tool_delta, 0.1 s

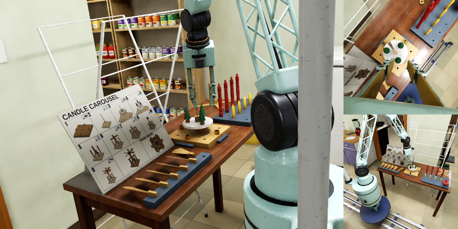R 85 400 1361, 2 98 21, 100 -1 -6, 51. Base. Camera 579, -3 31 95, 99 11 0

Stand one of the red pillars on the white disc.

R522529475499498500493 B500500500
